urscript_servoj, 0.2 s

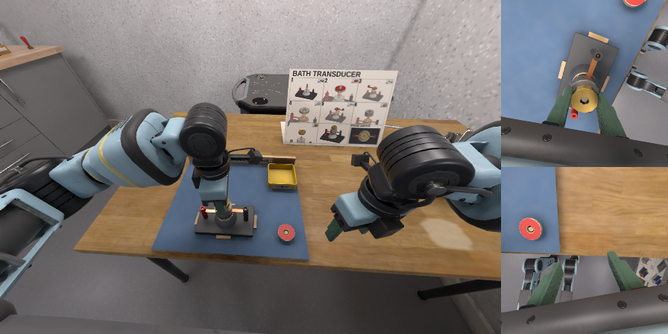R joints 123 52 -86 133 -87 93 -113, 381 -195 121, 0 0 -100, 26 -97 0, 67. L joints 106 27 -68 114 82 -108 -1, 440 89 114, -1 -1 -100, -99 -10 1, 37. Torso joints 326. Base. Camera 220 5 477, 69 4 -72, 6 -100 0
servoj([2.1433, 0.9020, -1.5004, 2.3269, -1.5151, 1.6211, -1.9772]) # right
rq_move(99) # right
servoj([1.8414, 0.4671, -1.1919, 1.9896, 1.4302, -1.8888, -0.0149]) # left
rq_move(170) # left
set_torso([0.326])
set_base([0.000, 0.000, 0.0000])

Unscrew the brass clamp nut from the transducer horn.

servoj([1.8157, 0.4621, -1.1616, 1.9889, 1.4187, -1.9078, 0.4303]) # left
rq_move(184) # left
